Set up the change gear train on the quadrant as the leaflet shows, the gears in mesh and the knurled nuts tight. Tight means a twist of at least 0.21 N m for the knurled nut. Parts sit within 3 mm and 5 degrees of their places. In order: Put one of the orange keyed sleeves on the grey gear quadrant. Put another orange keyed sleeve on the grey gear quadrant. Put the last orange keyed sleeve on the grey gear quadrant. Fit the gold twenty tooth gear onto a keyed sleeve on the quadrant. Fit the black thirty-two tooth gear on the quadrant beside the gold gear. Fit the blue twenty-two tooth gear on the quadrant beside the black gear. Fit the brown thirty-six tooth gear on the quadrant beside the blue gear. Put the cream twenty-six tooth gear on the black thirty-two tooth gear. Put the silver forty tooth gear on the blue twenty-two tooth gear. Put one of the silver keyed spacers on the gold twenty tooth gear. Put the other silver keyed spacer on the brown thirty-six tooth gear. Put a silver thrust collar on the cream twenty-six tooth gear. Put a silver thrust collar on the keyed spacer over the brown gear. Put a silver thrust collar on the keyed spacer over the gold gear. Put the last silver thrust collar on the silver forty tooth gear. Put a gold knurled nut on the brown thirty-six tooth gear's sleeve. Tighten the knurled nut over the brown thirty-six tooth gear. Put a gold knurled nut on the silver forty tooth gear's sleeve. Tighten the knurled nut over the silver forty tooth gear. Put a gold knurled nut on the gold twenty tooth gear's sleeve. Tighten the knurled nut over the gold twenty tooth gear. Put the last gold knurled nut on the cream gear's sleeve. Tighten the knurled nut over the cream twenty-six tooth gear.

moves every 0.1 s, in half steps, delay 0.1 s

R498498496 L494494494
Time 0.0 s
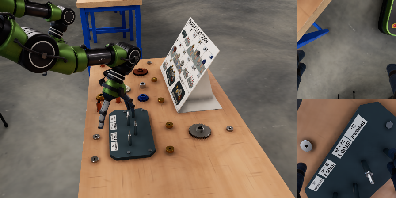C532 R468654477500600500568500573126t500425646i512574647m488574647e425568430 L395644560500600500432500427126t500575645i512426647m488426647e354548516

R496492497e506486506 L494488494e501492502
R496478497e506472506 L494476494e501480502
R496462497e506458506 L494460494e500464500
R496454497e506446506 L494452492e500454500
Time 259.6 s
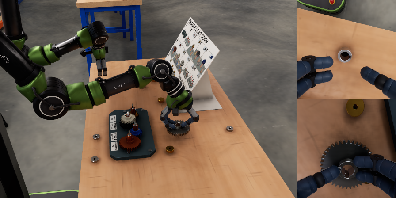C532 R525659465500600500401500517020t500482628i512518631m488520631e426610439 L442656568500600500474500597038t500529629i512473631m488473631e363619533

R473466501500496500500
R469464501500496500500
R469464501501496502500
R468464499501496502500
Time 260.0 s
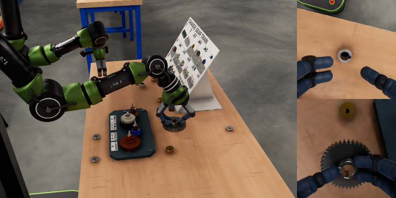C532 R521654465501600500401501515020t500482628i512518631m488520631e423612439 L441656568500600500474500597038t500529629i512473631m488473631e363619533

R468464499500496500500
R469466496500496500500
R470468498500494500500
R471470497
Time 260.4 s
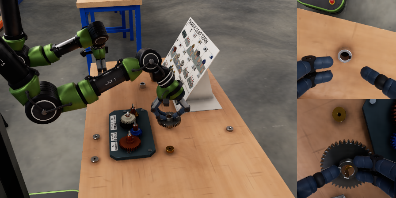C532 R516649465500600500401500513020t500482628i512518631m488520631e420613438 L441656568500600500474500597038t500529629i512473631m488473631e363619533

R470472498498494501500
R467472497
R462474497498494501500
R460482496501494502500t500508496i500494499m500492498
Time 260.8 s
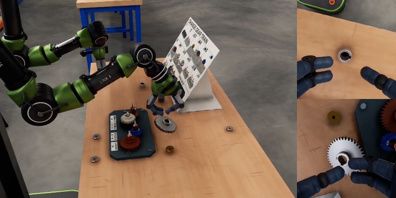C532 R511645465500600499400500510002t500491624i512509625m488510626e417614437 L441656568500600500474500597038t500529629i512473631m488473631e363619533

R458486497501494502500t500506498i500495501
R460488496500494500500t500497507i500502506m500502506
R458492497500494500500t500497507i500501505m500501505
R458494497500494500500t500498506i500499504m500500504
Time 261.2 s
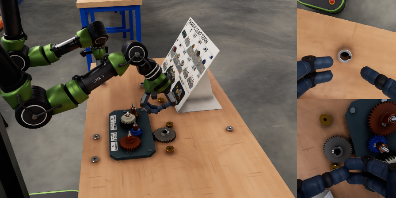C532 R505642465500600499400500506000t500494626i512506628m488507628e413616436 L441656568500600500474500597038t500529629i512473631m488473631e363619533

R456494498499494503500t500502502i500497501m500497501
R454496499499494503500t500503498i500497498m500497499
R454498499498492501500t500509494i500493496m500493496
R456502498500492500500t500513490i500489494m500489494
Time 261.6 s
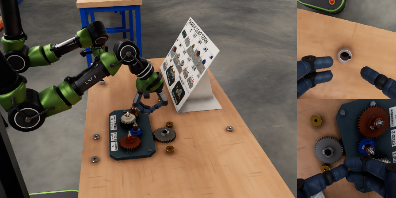C532 R498642464499600499400499503000t500494628i512505630m488505630e408617434 L441656568500600500474500597038t500529629i512473631m488473631e363619533

R455500497m500491495
R453500498500494500500t500510493m500492495
R453500498500494500500t500508495i500493496m500493497
R456504498500494500500m500494497
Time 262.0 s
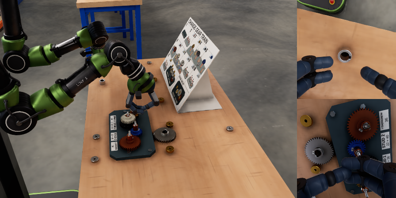C532 R492642464500600499400500499000t500498626i512502629m488502628e402619432 L441656568500600500474500597038t500529629i512473631m488473631e363619533

R465510498501494502500t500507496
R477514499t500506496i500495497m500495497
R487516500t500506496
R494516501t500506496
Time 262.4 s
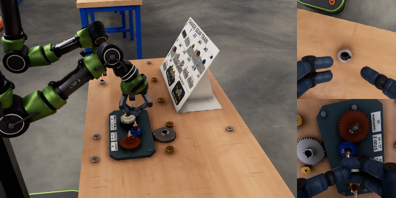C532 R487644464499600499400499496000t500498627i512502629m488502629e397619430 L441656568500600500474500597038t500529629i512473631m488473631e363619533

R496512502
R498508501t500507496
hold
Rt500506496
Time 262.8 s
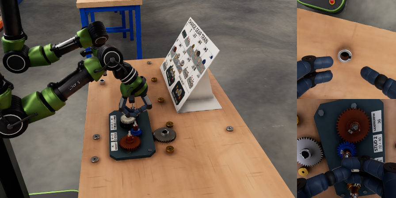C532 R486646465499600499400499496000t500497627i512502629m488502629e396620430 L441656568500600500474500597038t500529629i512473631m488473631e363619533

Rt500506497i500495498m500496498
hold
Rt500505497i500496498
Rt500503498i500497498m500497498
Rt500503499m500497499
Rt500503498
Rt500504498
Rt500503498i500497498
Rm500497498
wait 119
R504500500499506498500
R512500501499514498500t500499499i500501499m500501499
R522498502499526498500t500489501i500511501m500511501
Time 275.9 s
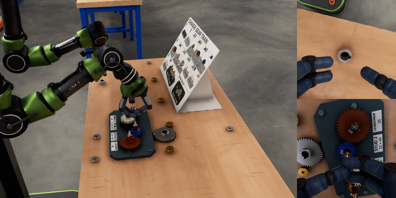C532 R486646465499600499400499497000t500497628i512503630m488503630e396620430 L441656568500600500474500597038t500529629i512473631m488473631e363619533

R528496501500536500500t500479502i500519501m500520501
R533496503500542500500t500481502i500517501m500519501
R538496503500546500500t500485501i500515500m500514500
R538500503499546498500t500493500
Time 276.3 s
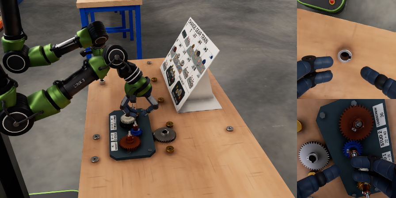C532 R491646465499600499401499513021t500480630i512518631m488519631e400619432 L441656568500600500474500597038t500529629i512473631m488473631e363619533

R538500503499546498500
R536500504499546498500m500502500
R536500504501546497500
R537500501501546497500
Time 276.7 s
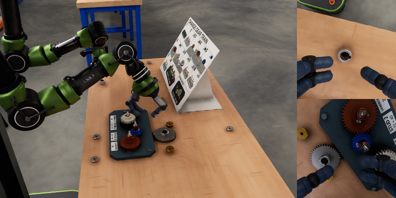C532 R497646465499600499407500538035t500473630i512526631m488525631e407617436 L441656568500600500474500597038t500529629i512473631m488473631e363619533

R537504501500546500500
R537510501500546500500
R539516502499546498500
R538526500499544498500
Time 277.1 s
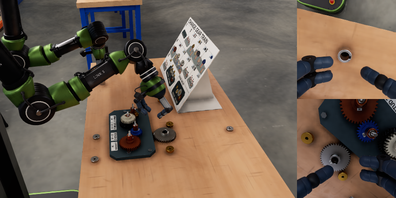C532 R503647466499600500420500560036t500473630i512526631m488526631e415615440 L441656568500600500474500597038t500529629i512473631m488473631e363619533

R536536499499542498500
R529548498500534500500
R522554499500528500500
R516554501500520500500
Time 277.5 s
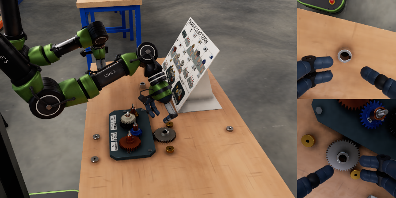C532 R509652466500600499436500577036t500473630i512526631m488526631e421612443 L441656568500600500474500597038t500529629i512473631m488473631e363619533

R513548502501514497500
R508540502501510497500
R505530502
R504520498500504500500
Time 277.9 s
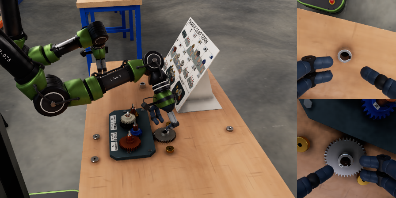C532 R512660466500600500444500583036t500473630i512526631m488526631e424610444 L441656568500600500474500597038t500529629i512473631m488473631e363619533

R504512498
R501506497500502500500
hold
hold
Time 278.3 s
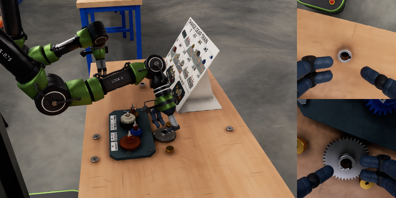C532 R513663466500600499445500584036t500473630i512526631m488526631e425610444 L441656568500600500474500597038t500529629i512473631m488473631e363619533

hold
R496502497t500502499i500499500m500499500
R498506496t500506498i500496499m500496499
R499510494t500503499i500498499m500498499
R500514496t500506497i500495498m500495498
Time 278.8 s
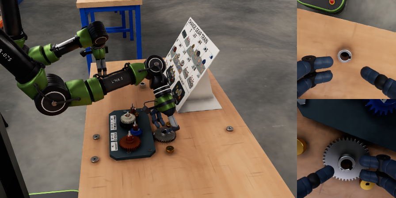C532 R512664466500600500445500584033t500475629i512525630m488525631e424610444 L441656568500600500474500597038t500529629i512473631m488473631e363619533

R500516496t500499501i500500501m500500501
R499516498i500500501m500500501
R499512498t500497502
R497510499
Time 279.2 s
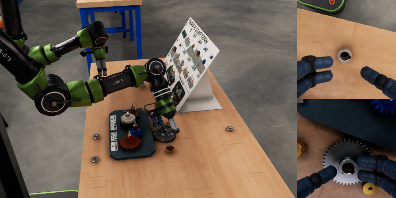C532 R513666466500600500445500584029t500477629i512523630m488523630e425610444 L441656568500600500474500597038t500529629i512473631m488473631e363619533

R498508501
R498506501
hold
hold
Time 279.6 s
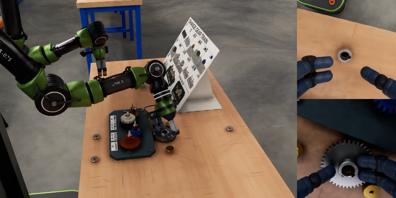C532 R513668466500600499445501584030t500476629i512523630m488523631e425610444 L441656568500600500474500597038t500529629i512473631m488473631e363619533

hold
Rt500504500i500495500m500495500
hold
Rt500504501i500495500m500495500
Rt500504501i500495500m500501500
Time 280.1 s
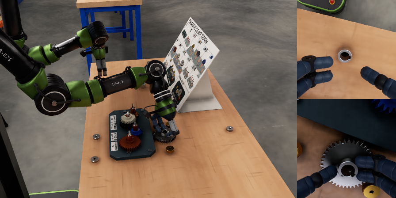C532 R513668466500600499445501584024t500479629i512520631m488520631e425610444 L441656568500600500474500597038t500529629i512473631m488473631e363619533

Rt500501500i500499499m500498499
Rt500505497i500496498m500495498
Rt500509494i500493496m500491496
Rt500510494i500492496m500491496
Ri500491496m500491496
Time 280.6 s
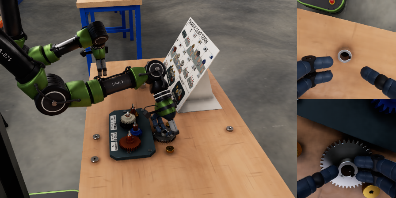C532 R513668466500600499445501584021t500481628i512519630m488519630e425610444 L441656568500600500474500597038t500529629i512473631m488473631e363619533

hold
Rt500509496
hold
R496498497
R497494499
R496490500
R496486502
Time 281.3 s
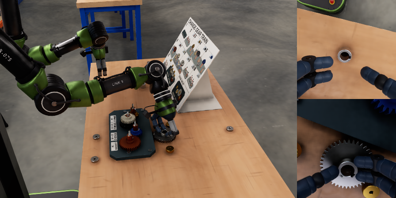C532 R513668466500600500445500584021t500481628i512519630m488519630e425610444 L441656568500600500474500597038t500529629i512473631m488473631e363619533

R498482501
R497480499
R497480499
R499478498
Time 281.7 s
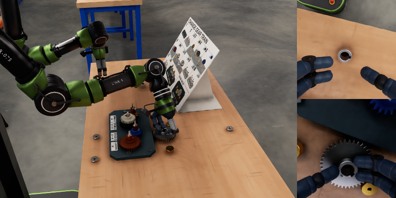C532 R512666466500600500445500584020t500481628i512518631m488519631e424610444 L441656568500600500474500597038t500529629i512473631m488473631e363619533

R499478498
R499478498
R499480498
R499484498
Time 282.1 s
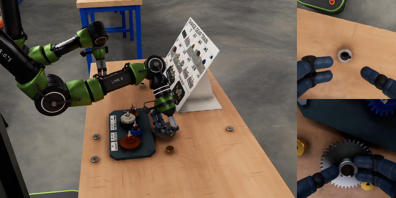C532 R512663466500600500445500584020t500481628i512518631m488519631e424610444 L441656568500600500474500597038t500529629i512473631m488473631e363619533

hold
R497492499
hold
hold
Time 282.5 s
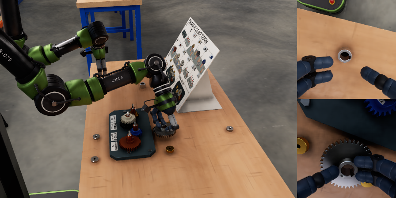C532 R512662466500600500445500584020t500481628i512518631m488519631e424610444 L441656568500600500474500597038t500529629i512473631m488473631e363619533

hold
R500496504
R500496509
R504498516
R504498520
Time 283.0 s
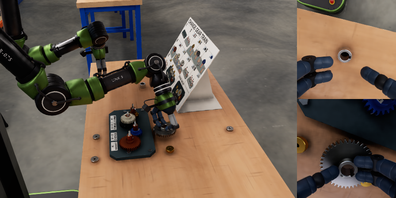C532 R513662467500600499445500584020t500481628i512518631m488519631e425610444 L441656568500600500474500597038t500529629i512473631m488473631e363619533

R506498524
R508498523
R509496525
R510496527
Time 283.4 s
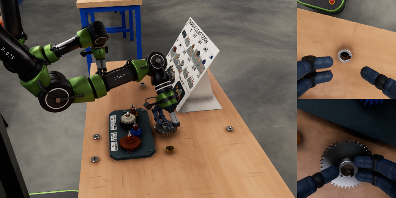C532 R514662470500600499445500584020t500481628i512518631m488519631e427609446 L441656568500600500474500597038t500529629i512473631m488473631e363619533

R510498527
R509498525
R509498525
R506498524
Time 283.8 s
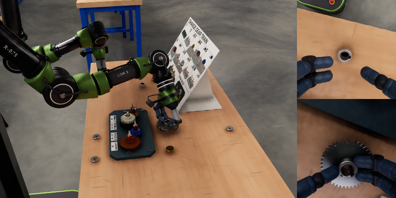C532 R516662475500600499445501584020t500481628i512518631m488519631e429606449 L441656568500600500474500597038t500529629i512473631m488473631e363619533

R507496521
R505496518t500508497i500491495m500491496
R503496514
R503494510
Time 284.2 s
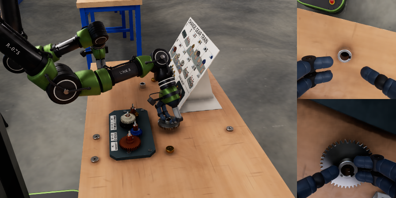C532 R517663478500600499445501584020t500481628i512518631m488519631e431605451 L441656568500600500474500597038t500529629i512473631m488473631e363619533

R502494508
hold
hold
hold
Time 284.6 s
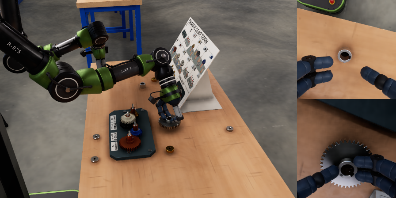C532 R518662480500600499445500584021t500481629i512518631m488519631e432604452 L441656568500600500474500597038t500529629i512473631m488473631e363619533

hold
R499496498
R499498498
R499500498
R499502498
R499504498
R499504498
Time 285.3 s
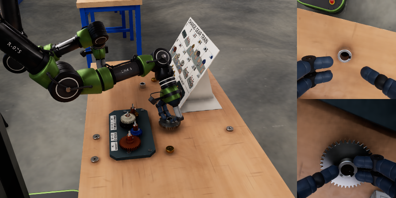C532 R518663480500600499445500584021t500481629i512518631m488519631e433603452 L441656568500600500474500597038t500529629i512473631m488473631e363619533

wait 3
R497500499t500504498i500495498m500495498
Rt500501500i500499500m500499500
Rt500498500i500502500m500502500
Rt500497500i500503500m500503500
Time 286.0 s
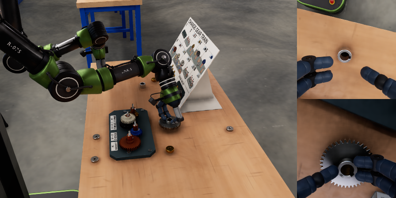C532 R518664480500600500445500584022t500480629i512518631m488519631e433603452 L441656568500600500474500597038t500529629i512473631m488473631e363619533

Rt500496500i500505500m500504500
Rt500492500i500508500m500508500
Ri500507500
hold
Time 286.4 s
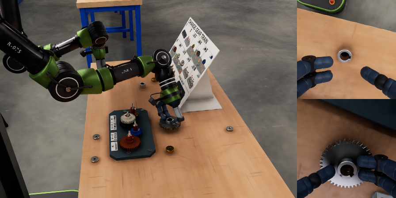C532 R518664480500600500445500584034t500474629i512525631m488525631e433603452 L441656568500600500474500597038t500529629i512473631m488473631e363619533

hold
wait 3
R498492496500494500500
R496486497500484500500
R498478496500472500500
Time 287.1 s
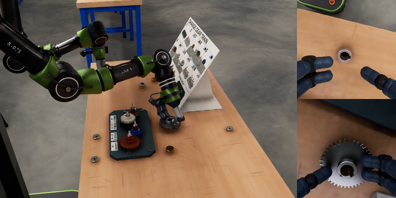C532 R518664480500600499445500583040t500471629i512528631m488528631e433603452 L441656568500600500474500597038t500529629i512473631m488473631e363619533

R498470496500462500500
R499466498500456500500
R498466501500454500500
R498472501500462500500
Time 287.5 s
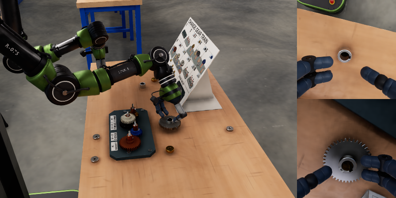C532 R518660479500600499431500572040t500471629i512528631m488528631e430606450 L441656568500600500474500597038t500529629i512473631m488473631e363619533

R498478501502470499500
R497486499
hold
hold
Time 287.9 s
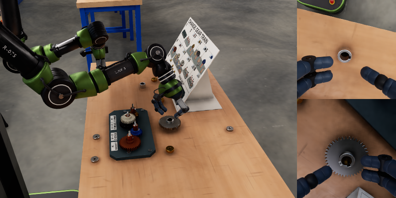C532 R518656480500600500419500559040t500471629i512528631m488528631e428607448 L441656568500600500474500597038t500529629i512473631m488473631e363619533

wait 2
Rt500498503i500502502m500501502
Rt500488511i500512510m500511510
Rt500472517i500528516m500528516
Rt500462514i500535514m500534514
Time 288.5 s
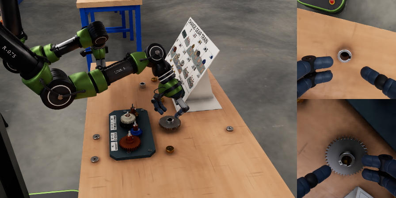C532 R518656480500600500418500558047t500467633i512531634m488531635e427608448 L441656568500600500474500597038t500529629i512473631m488473631e363619533

Rt500468506i500529507m500529506
Ri500516501
Rt500492499i500510499m500511499
Rt500497499
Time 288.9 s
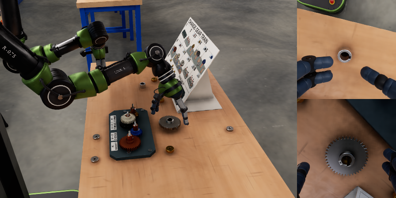C532 R518656480500600500418500558123t500428646i512568648m488568648e427607448 L441656568500600500474500597038t500529629i512473631m488473631e363619533

Rm500504499
R499500498500494500500t500508500i500491500m500490500
R499502498500482500500t500512500i500488500m500488500
R498508496500472500500t500511500m500489500
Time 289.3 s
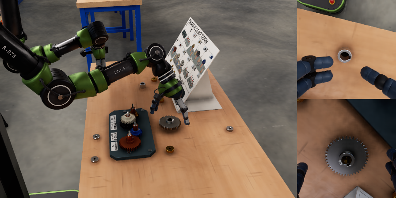C532 R518656480500600500417500556121t500430646i512568648m488568647e427608448 L441656568500600500474500597038t500529629i512473631m488473631e363619533

R498512496499462498500t500510499i500490499m500490499
R498516496500456500500t500501500i500499500m500499500
R501520497500454500500t500508501i500494501m500495501
R501520497500456500500t500502500i500501500m500501500
